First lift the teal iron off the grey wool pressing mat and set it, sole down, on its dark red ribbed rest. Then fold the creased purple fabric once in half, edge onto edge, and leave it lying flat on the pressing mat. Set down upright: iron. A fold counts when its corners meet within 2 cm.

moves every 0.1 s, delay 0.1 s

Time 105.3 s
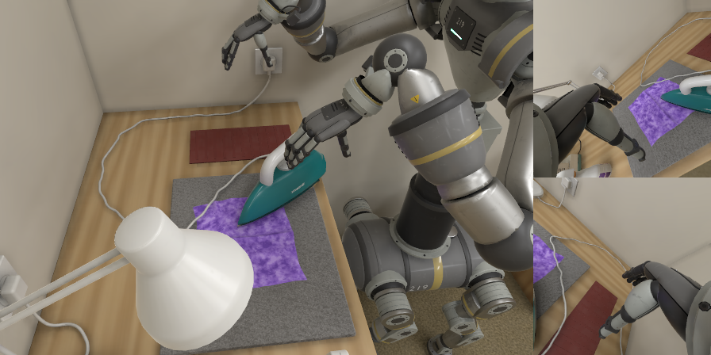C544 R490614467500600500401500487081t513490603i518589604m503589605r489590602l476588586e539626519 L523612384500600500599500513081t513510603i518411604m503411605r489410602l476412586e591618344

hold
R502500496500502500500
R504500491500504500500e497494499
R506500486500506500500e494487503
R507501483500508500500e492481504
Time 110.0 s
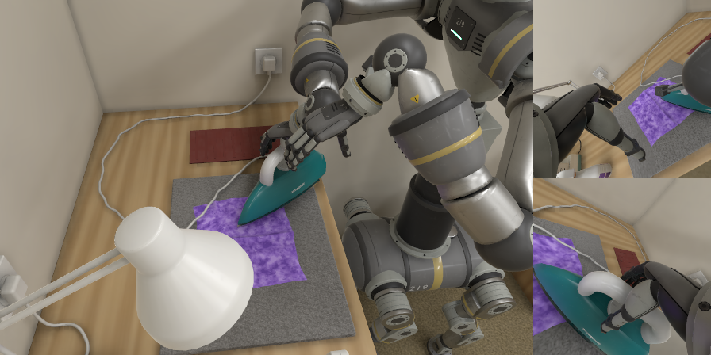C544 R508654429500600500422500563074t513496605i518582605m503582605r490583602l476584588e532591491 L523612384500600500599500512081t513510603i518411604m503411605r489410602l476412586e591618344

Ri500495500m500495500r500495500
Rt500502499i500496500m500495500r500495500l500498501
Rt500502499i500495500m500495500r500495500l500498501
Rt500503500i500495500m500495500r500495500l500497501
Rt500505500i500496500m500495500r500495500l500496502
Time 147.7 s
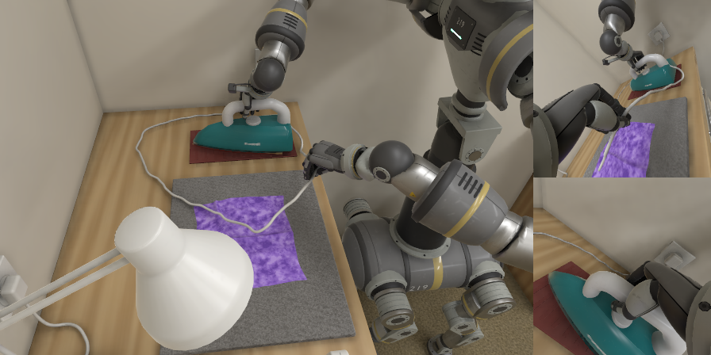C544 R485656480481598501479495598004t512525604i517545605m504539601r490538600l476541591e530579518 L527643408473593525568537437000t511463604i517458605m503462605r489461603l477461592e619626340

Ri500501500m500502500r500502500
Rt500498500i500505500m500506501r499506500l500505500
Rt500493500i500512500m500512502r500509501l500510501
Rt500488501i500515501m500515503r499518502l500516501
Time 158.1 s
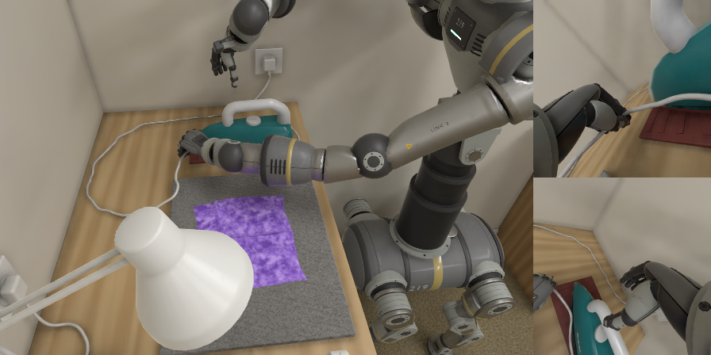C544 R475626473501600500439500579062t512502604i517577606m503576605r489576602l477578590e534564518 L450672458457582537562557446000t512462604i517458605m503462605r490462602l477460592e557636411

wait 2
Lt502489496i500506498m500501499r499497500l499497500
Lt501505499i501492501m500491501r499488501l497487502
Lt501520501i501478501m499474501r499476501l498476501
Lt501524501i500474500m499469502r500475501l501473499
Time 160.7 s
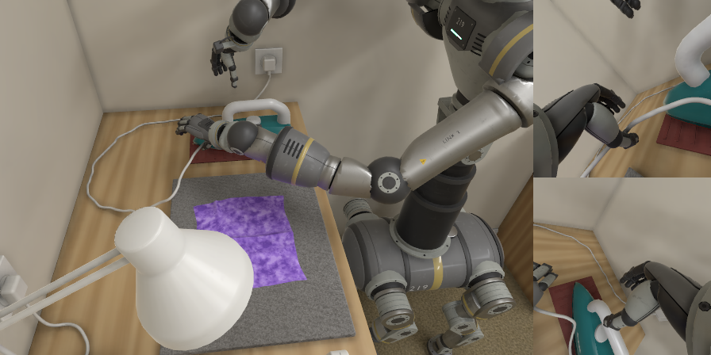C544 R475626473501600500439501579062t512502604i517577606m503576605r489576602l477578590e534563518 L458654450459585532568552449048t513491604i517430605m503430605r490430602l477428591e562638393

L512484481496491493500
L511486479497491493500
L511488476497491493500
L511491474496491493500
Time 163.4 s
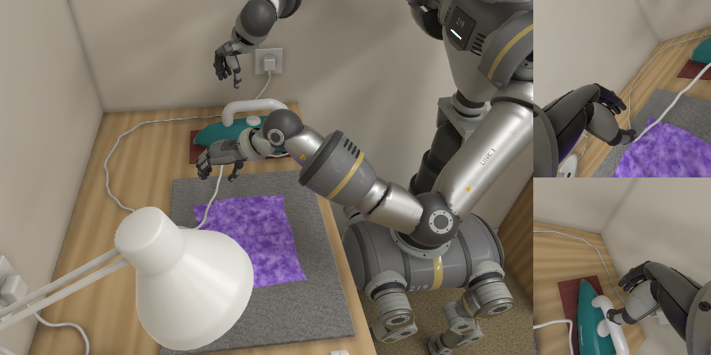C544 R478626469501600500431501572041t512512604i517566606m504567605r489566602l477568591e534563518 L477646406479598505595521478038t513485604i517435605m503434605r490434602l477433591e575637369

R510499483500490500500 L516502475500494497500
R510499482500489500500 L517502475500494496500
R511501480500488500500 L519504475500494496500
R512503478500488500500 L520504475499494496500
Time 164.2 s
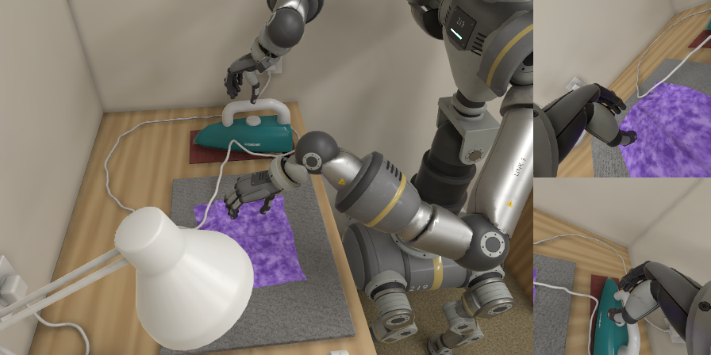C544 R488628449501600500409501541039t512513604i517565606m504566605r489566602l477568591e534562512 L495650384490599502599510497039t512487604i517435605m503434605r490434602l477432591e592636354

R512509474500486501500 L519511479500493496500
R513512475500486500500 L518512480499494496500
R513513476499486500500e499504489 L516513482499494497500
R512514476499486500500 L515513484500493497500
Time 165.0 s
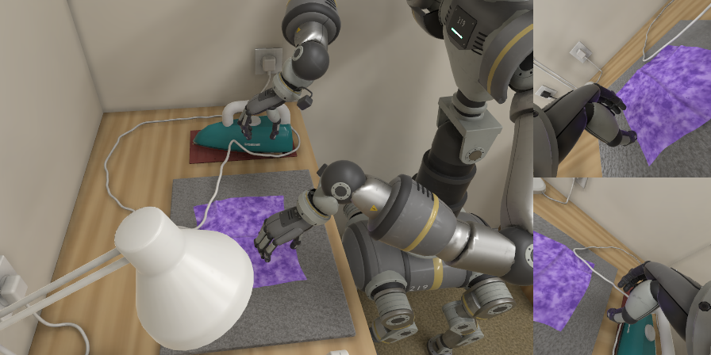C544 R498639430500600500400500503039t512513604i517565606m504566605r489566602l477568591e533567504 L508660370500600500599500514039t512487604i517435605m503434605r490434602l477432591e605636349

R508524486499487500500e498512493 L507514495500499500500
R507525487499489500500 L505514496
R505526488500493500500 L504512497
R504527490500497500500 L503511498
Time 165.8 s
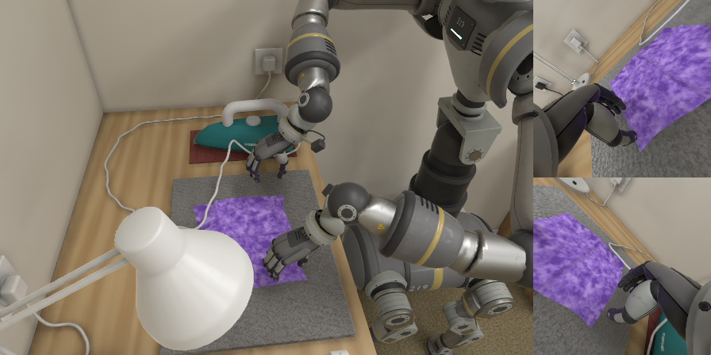C544 R502663420500600500401500483039t512513604i517565606m504566605r489566602l477568591e531586497 L512670367500600500599500515039t512487604i517435605m503434605r490434602l477432591e611638348

R502521498e500519498
R501518499e500522501
R499512501
hold
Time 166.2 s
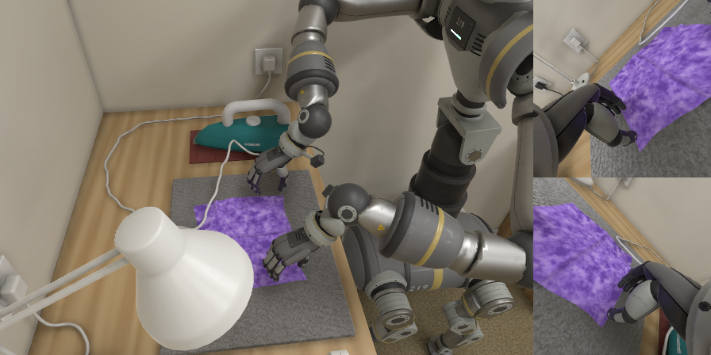C544 R503671420500600500401500483039t512513604i517565606m504566605r489566602l477568591e531592496 L512670367500600500599500515039t512487604i517435605m503434605r490434602l477432591e611638348

hold
R501501500
hold
R500502499 L500502500
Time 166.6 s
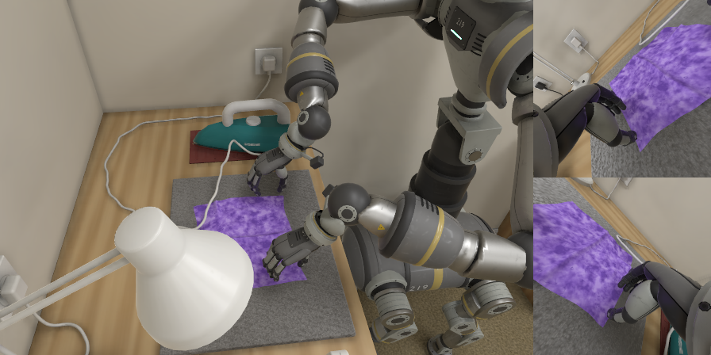C544 R503671420500600500401500483039t512513604i517565606m504566605r489566602l477568591e531594496 L512670367500600500599500515039t512487604i517435605m503434605r490434602l477432591e611638348

R500503499500500501500 L500504500
R500506500 L500506500500500501500
R499507500500500501500 L500508500500500502500
R499507500499500502500 L500509500
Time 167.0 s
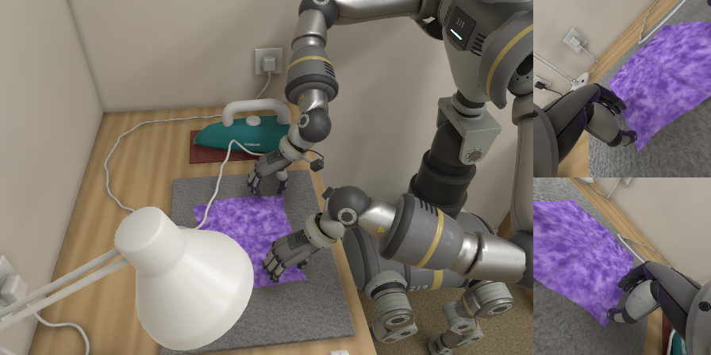C544 R502673420499600500401499483039t512513604i517565606m504566605r489566602l477568591e531595496 L512673367499600500599501516039t512487604i517435605m503434605r490434602l477432591e611639349

R499507500 L499508500500499501500
R499507500500501501500 L499507501500499502500
R500505500 L500507501
R501503499500500501500 L500504500
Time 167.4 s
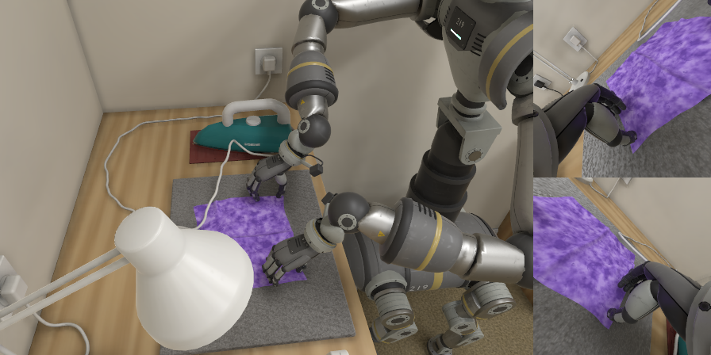C544 R502676420497600500401497484039t512513604i517565606m504566605r489566602l477568591e531597495 L511676368497600500599503516039t512487604i517435605m503434605r490434602l477432591e612640350

R500501500
hold
hold
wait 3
R499501500
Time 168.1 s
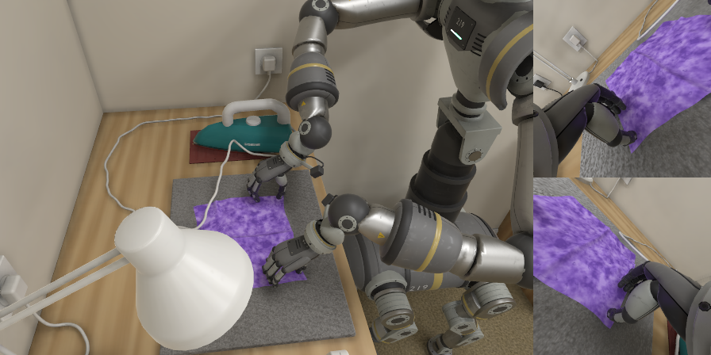C544 R502676420496600499401496484039t512513604i517565606m504566605r489566602l477568591e531598495 L511676368497600500599503516039t512487604i517435605m503434605r490434602l477432591e612640350

hold
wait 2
L500501500
R500502500 L500502500
R500503500 L500503500
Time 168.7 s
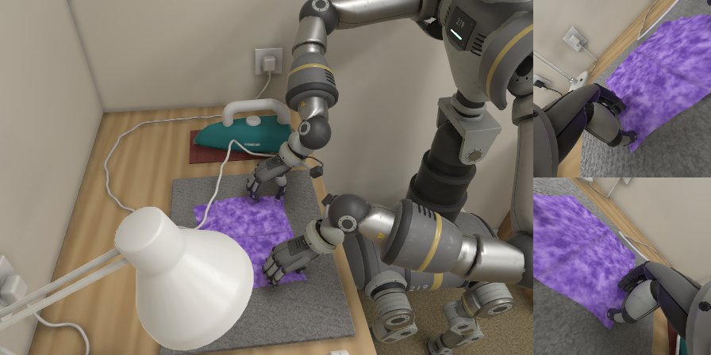C544 R502677420496600499401496484039t512513604i517565606m504566605r489566602l477568591e531598495 L511676368497600500599503516039t512487604i517435605m503434605r490434602l477432591e612640350

R500503500 L500503500
R500503500 L500503500
R500503500 L500503500
R499503500
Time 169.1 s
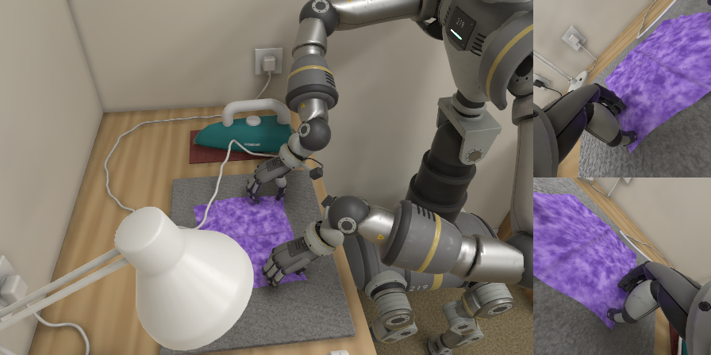C544 R502678420496600499401496484039t512513604i517565606m504566605r489566602l477568591e532599495 L511677367497600500599503516040t512487604i517435605m503434605r490434602l477432591e612641350

R499504500
hold
R500503501 L500504500
Lt501501501
Rt501501501 L500503500
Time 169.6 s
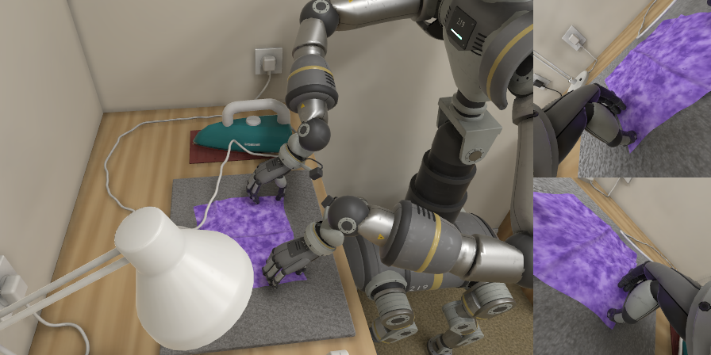C544 R502678420497600499401497484039t512513604i517565606m504566605r489566602l477568591e532599495 L511677367497600500599503516039t512487604i517435605m503434605r490434602l477432591e612641350

hold
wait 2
Rt501500500
R499504500501500499500 L500504500500500499500
R499504500501500498500 L499504500500500498500
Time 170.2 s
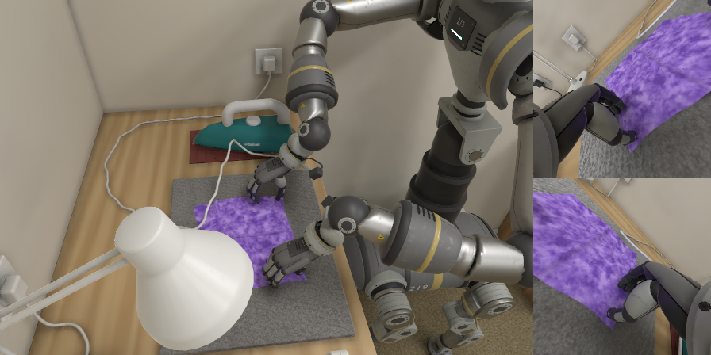C544 R502678420497600499401497484039t512513605i517565606m504566605r489566602l477568591e532599495 L511677367497600500599503516039t513486605i517435605m503434605r490434602l477432591e612641350

R499503500500500497500 L499504500500500497500
R500503501500500497500 L500504501501500496500
L500503501t500501500
R500503500i500501500
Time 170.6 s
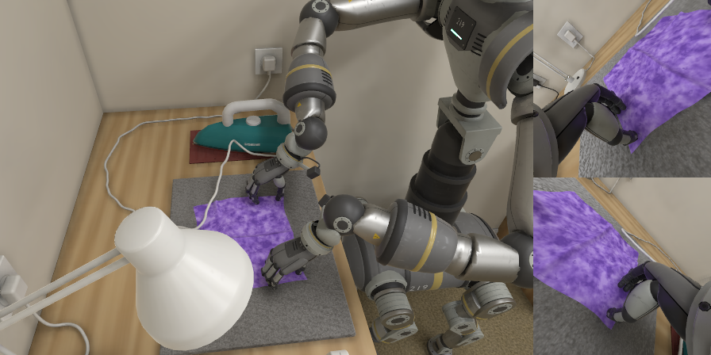C544 R502678420501600500401501483039t513513605i517565606m504566605r489566602l477568591e532599495 L511677367502600501599498516040t513487605i517435605m503434605r490434602l477432591e610640350

R500504500 L501504501t500500499i501500500
Lm500501501
Rt499500500i501501500 L500505501
hold
hold
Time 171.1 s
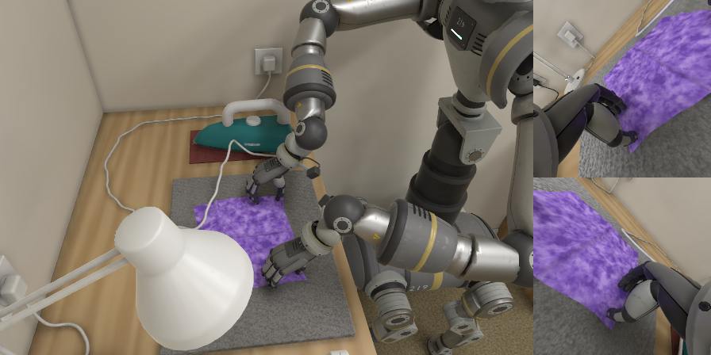C544 R502678420500600500401500484039t513513605i518565605m504565605r489566602l477568591e532599495 L511677367501600500599499517040t513487604i518435605m503435605r490434602l477432591e610641350

Rt500502500i500499500m500499501r500499500l500498500 Lt499499500i500501500m500501500r500501500l500502500
Rt500505500i500496500m500496500r500495500l500494500 Lt499496500i500504500m500504500r500505500l500505500
Ri500495500m500495500l500494500 L501505501500500499500t500495500i500505500m500505500r500505500l500506500
Rt500505500i500495500r500495500l500494500 Lr500506500l500506500
Rt500506500i500495500m500495500r500495500l500494500 Lt500496500i500505500m500505500r500506500l500505500
Ri500495500m500495500r500495500l500495500 Lm500505500r500506500l500505500
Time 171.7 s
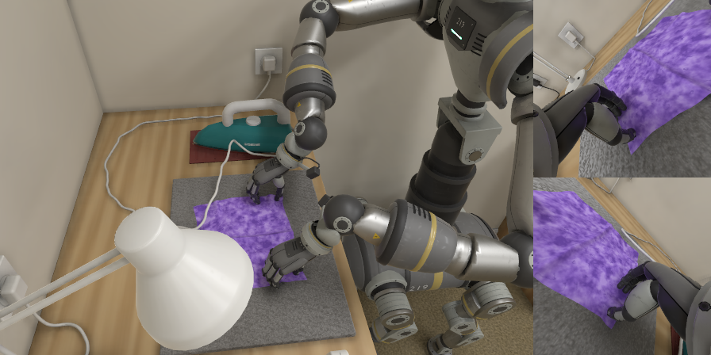C544 R502678420501600500401501484032t513516605i518561606m504560605r489560602l476559591e532599495 L511677367500600500599500517031t513482604i518437606m503440605r490441603l477440591e610641351

Rt500507499i500494500m500495500r500495500l500495500 Lt500497500i500501499m500505500r500506500l500505500
Rt500507499i500493499m500495500r500495500l500495500 Lt500497500i500501499m500505500r500506500l500505500
Rt500506499i500497499m500495500r500495500l500495500 Lt500497500i500501500m500505500r500506500l500504500
R502503501t500504500m500495500r500494500l501495500 Lt500497500i500499500m500500501r500506500l500505500
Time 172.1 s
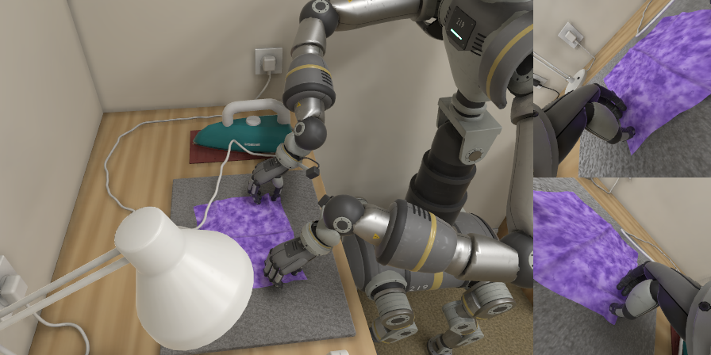C544 R501678420500600500401500484021t513523604i518559606m504555605r489554602l476553591e532599495 L511678367501600500599499517026t513480604i518437605m503444605r490448603l477445591e610641351

R502503500t500503500i500499500m500495500r500494500l501495500 Lt500496500m500498500r500506500l500504500
R501504500t500503500i500501500m500495500r500494500l500495500 Lt500496500m500498500r500506499l500504500
Rt500504500m500495500r500494500l500495500 Lt500496500r500506499l500504500
Rt500504500m500495500r500494500l500495500 Lt500496500r500506500l500504500
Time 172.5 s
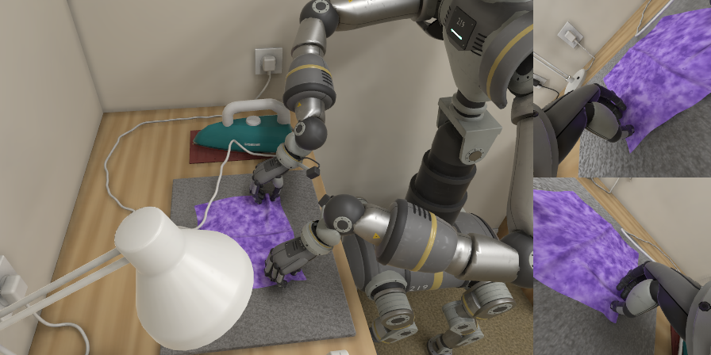C544 R502678420500600500401500484015t513526604i518558605m504550605r489547603l477547592e532599495 L511678367501600500599499517024t513477604i518436605m503444605r490456602l477450592e610641350

Rt500505500m500501500r500494500l500495500 Lt500495500i500499500l500504500
Rt500506500r500494499l500495500 Lt500495500r500504500l500505500
Rt500506500 Lt500494500l500505500
Rt500505499i500499500m500498500r500508500l500506500 Lt500497499r499495500l499501501
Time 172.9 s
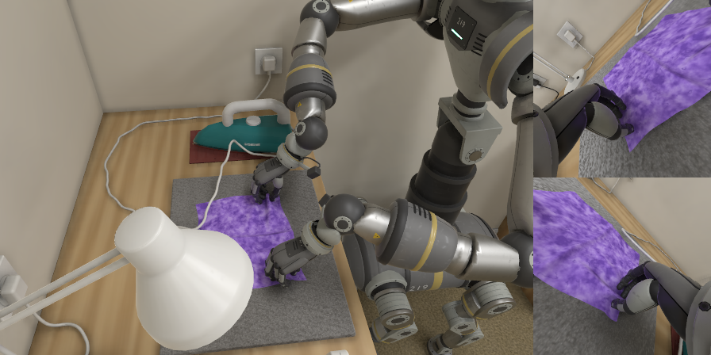C544 R502678420501600500401501483013t512529605i518559605m504550605r489539602l476541592e532599495 L511677368501600500599499517023t512475605i518435605m503444605r490461602l477456592e610641350

Rt501509496i500495499m500495499r500509500l501508500 Lt501492498i500503500m500502500r500483500l500487500
Rt501513495i500493499m500494499r500506500 Lt501487496i500506500m500504499r500485500
Rl500503500 L499504500t501487496i500506500
L501504500
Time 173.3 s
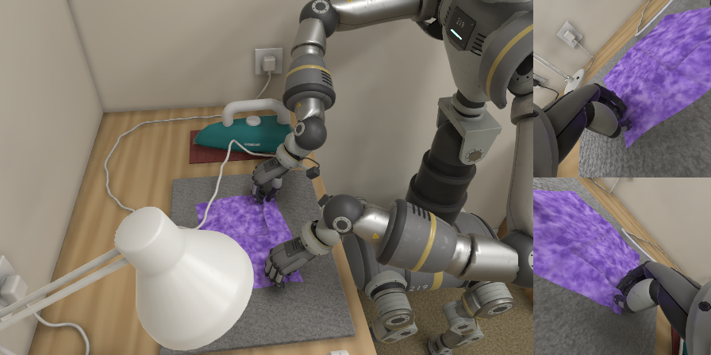C544 R501678420501600500401501484000t514538602i518554604m504545605r489546602l477548592e532599495 L511678367501600500599499517008t513464602i518438605m503447604r489447602l477445592e610641350

Rt500504499 Li500504500m500502500
Ll500501500
Rl500499500 Lt500499500r500501500
Rt500505498i500497499m500497499 Lt500498500i499505499
Rt501513494i499493498m500495498 Lt501490496i499510498m500503499
Rt502518490i499490497m500493497 Lt502485493i499513497m500505498r500501500l500501500
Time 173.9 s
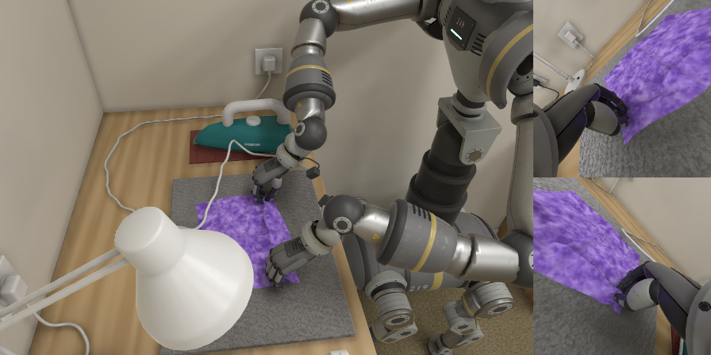C544 R502678420501600500401500484000t514539602i518553604m504545605r489546602l477548592e532599495 L511678367501600500599499517002t514460601i518440605m503449604r489447602l477445592e610641351

Lr500501500
Rr500499500 Li500508498m500504499r500502500l500502500
Ri500490497 L501504500t501493496r500502500l500502500
Rt501514492
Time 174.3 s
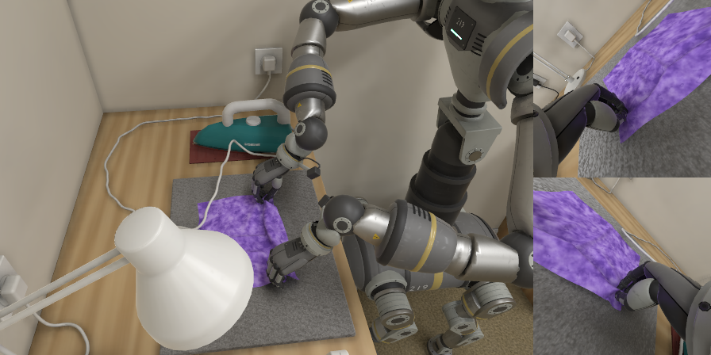C544 R502678420500600500401500483000t515543601i517553605m503544604r489546602l477548592e532599495 L511678367501600500599499517000t515451598i517445604m503452603r489448602l477446592e610641351

Lt501493496i500509498m501503499r500502500l500501500
Ll500501500
L501505501t501492496
Lm500504499l500501500
Li499509497
Lt500491495r500501500l500501500
Li500510497
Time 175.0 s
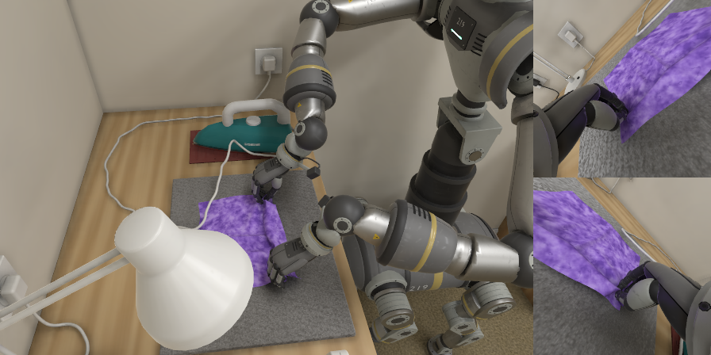C544 R502678420501600500401500484000t515543600i518553604m503544604r489545602l477548592e532599495 L511678367501600500599499517000t515451598i517446604m503454604r489451602l477449592e610641351

Li500510497
Lt501491495m500504498l500501500
R500501500 L501502501
R501498500 L501500501
R501495500500500499500 L502497501r500501500
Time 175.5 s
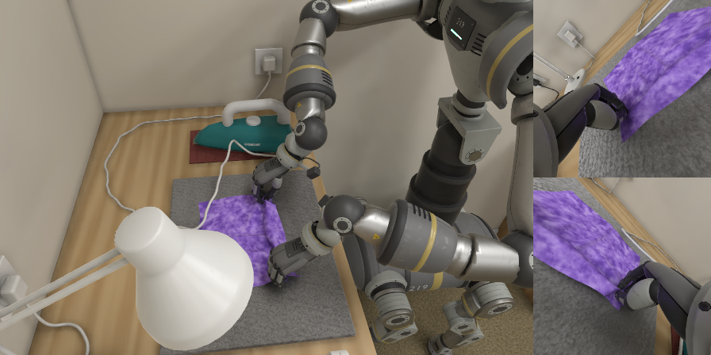C544 R502678420501600500401501484000t515543600i518554605m503543604r489545602l477548592e532599495 L511678367501600500599499517000t515450598i518446604m503456603r490451602l477450592e610641350

R501492500i499489496 L502493501
R502491501l500499500 L502491500t501492495i499511497
R503492501 L503491500
R503493500 L504493500
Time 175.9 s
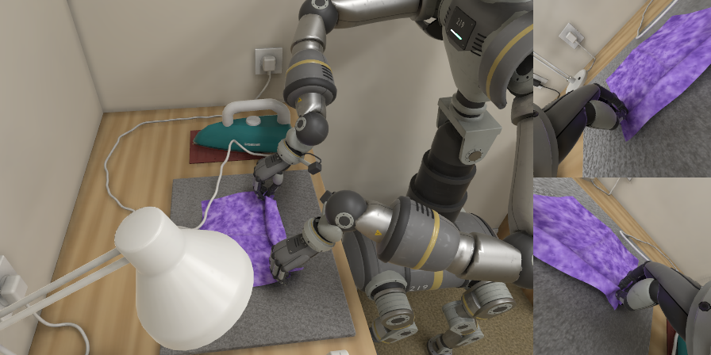C544 R503675420501600500401501484000t515544600i517554605m503543604r489545602l476547592e531597496 L512675368502600500599498516000t514450598i518446605m503457603r490452602l477450592e611640350

R504494500 L505494501l499501500
R504496501 L504495501
R504497501 L503497500t501491495
L502499500
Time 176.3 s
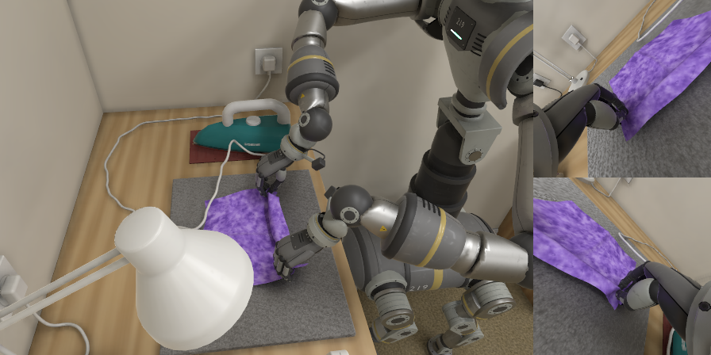C544 R505672420501600500401501484000t515544600i517554605m503543604r489545602l476547592e531595497 L514672368502600500599498517000t514450598i518446605m503457603r490452602l477451592e612638348

Lm500502500
Lr500501500
L500500500i500512496
Lm501502499l500501500
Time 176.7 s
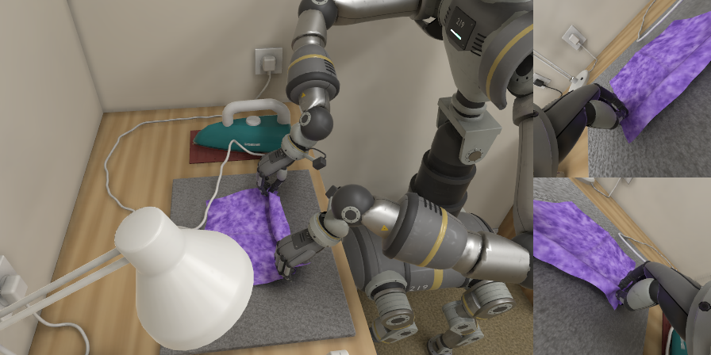C544 R505672420502600500401501484000t515544600i517554605m503543604r489545602l476547592e531595497 L514672368502600500599498517000t514449598i518446605m503458603r490453602l477451592e612638348

Lt502491494i499512496
Lt499515506i499499500m500497502r500501500
Lt499511507i499503501m499500503r500505500l500504500
Lt499512505
Li500505500m500501501r500503500
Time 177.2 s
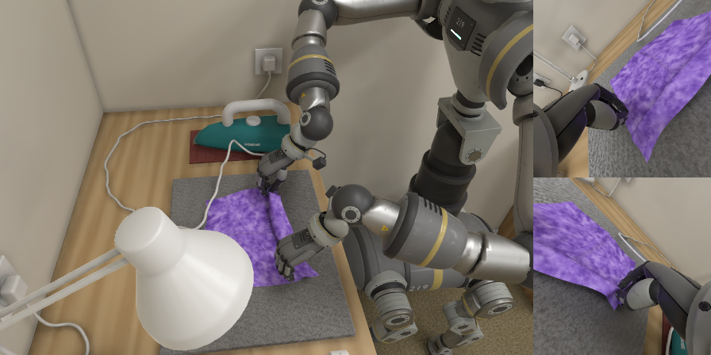C544 R505672420502600500401501484000t515544600i517554605m503543604r489545602l476547592e531595497 L514672368502600500599498517000t514458603i517447606m503458605r489456602l476454592e612638348

Lt499504501i500506500
Li500506500
Li500507500
Lt499497499i500505499m500501500
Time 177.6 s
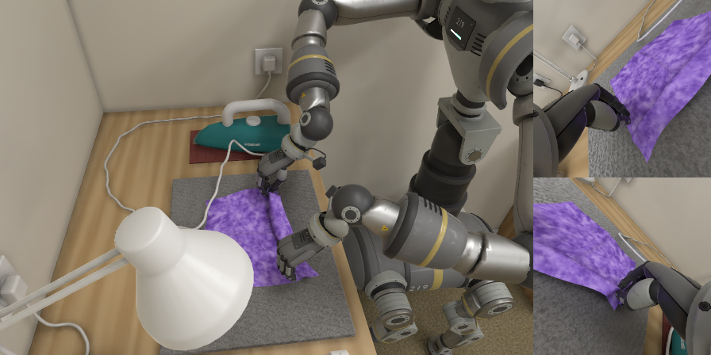C544 R505672420502600500401501484000t515544600i517554605m503543604r489545602l476547592e531595497 L514672368502600500599498517000t514462604i517453606m503459605r489458602l477456592e612638348

Lt500491497i500507497m500502499
Li500506497
Lt500497499i500502499m500500499
Lm500499500
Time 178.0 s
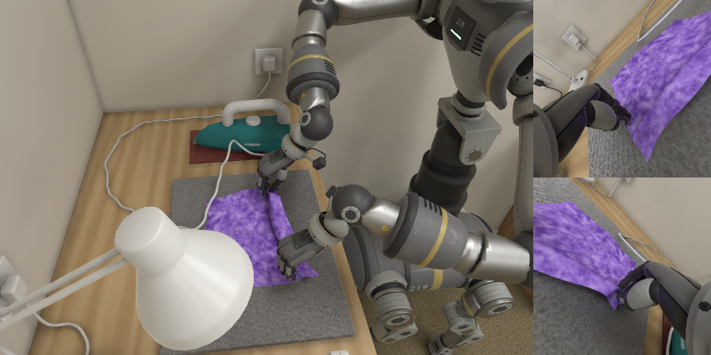C544 R505672420502600500401502484000t515544600i517554605m503543604r489545602l476547592e531595497 L514672368502600500599498517000t513464605i518456606m504459605r489458602l477456592e612638348

Lt500496499i499502499m501500500
Lt501492497i499503498m500501500
Li500503498
Lt500494498i500502499
Lt500495498
hold
Lt501495499m500500499
Lt501492497i500503498m500501499
Lt501493498i500502499
Lt501493497i500503498
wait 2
Lt501488495i499505497m501502499
Lt502486495i499506497
Lt502485494i499507497m500503499
Li499506497
